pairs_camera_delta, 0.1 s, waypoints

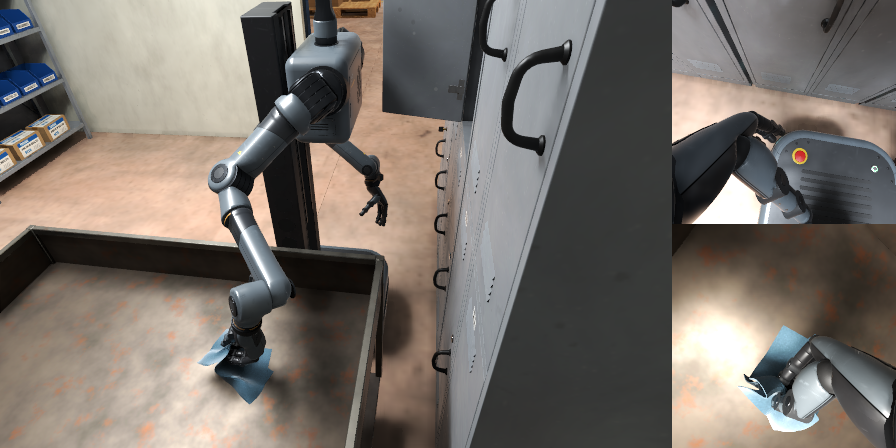R -251 298 1014, -74 40 54, 63 69 36, 2, tips 15 27 123, 23 46 123, 6 47 124, -13 48 121. L 151 -24 1738, -39 92 -1, -75 -33 -57, 96, tips 17 13 122, 29 -106 123, 6 -107 125, -18 -107 121. Camera 1501, -6 -79 -62

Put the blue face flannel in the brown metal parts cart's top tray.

R: position x=-12 y=+13 z=+19 rotation rx=-0.3 ry=+0.9 rz=-1.2 grip=-2 thumb thumb_x=+2 thumb_y=+9 thumb_z=-1 index index_x=-1 index_y=-5 index_z=-1 middle middle_x=+0 middle_y=-2 middle_z=-1 ring ring_x=+0 ring_y=+0 ring_z=+0 | L: position x=+0 y=+0 z=+0
